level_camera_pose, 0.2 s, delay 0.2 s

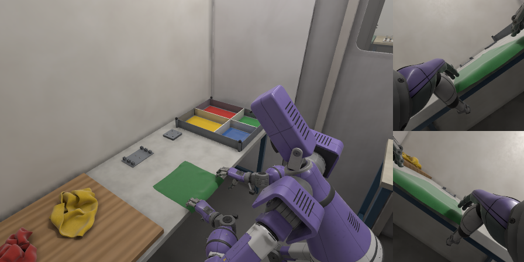R 130 959 1014, -55 78 30, -68 -63 38, 85, tips 15 -4 125, 21 96 126, 4 96 125, -13 96 122. L -20 960 813, -44 78 45, 54 63 -56, 83, tips 15 2 124, 21 -96 125, 4 -97 125, -13 -97 121. Base. Camera 1760, -1 52 85, 100 2 0
R533740504445578530432437538085t500500500i500500500m500500500r500500500 L495740453456578545554563444083t500500500i500500500m500500500r500500500 B500500500

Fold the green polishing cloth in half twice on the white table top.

R531741504429558540450418528076t500503500i500495500m500494501r500495500 L494742455443558559540581458075t500496500i500505501m500504500r500505500
